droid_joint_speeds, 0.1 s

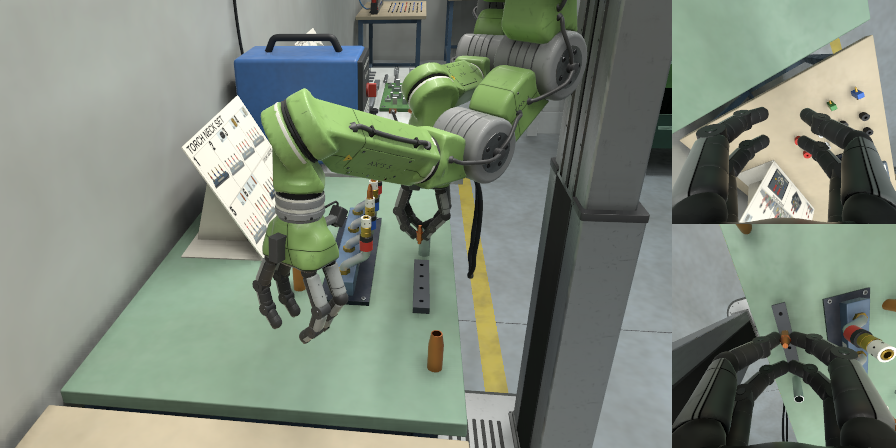R joints -69 -38 86 49 140 119 -139, 209 134 161, 0 1 -100, 97 -22 0, 7, tips 19 -10 146, 18 13 146, -18 11 144, -18 -1 143. L joints 44 -17 60 70 126 138 53, 370 486 201, 4 7 -100, -86 50 0, 34, tips 18 25 147, 18 -25 146, -18 -25 146, -18 25 146. Torso joints 843. Base. Camera 230 1089 652, 13 -88 -45, -99 -13 -3

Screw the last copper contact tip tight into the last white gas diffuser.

[0.19, -0.10, 0.33, 0.01, -0.21, 0.41, -0.08, 1.00, 0.000, 0.000, 0.000, 0.000, 0.000, 0.000, 0.000, 0.000, 0.000, 0.000, 0.000, 0.000, 0.00, 0.01, -0.01, -0.01, 0.00, 0.00, 0.00, 0.73, 0.000, 0.000, 0.000, 0.000, 0.000, 0.000, 0.000, 0.000, 0.000, 0.000, 0.000, 0.000, 0.000, 0.000, 0.000, 0.00]
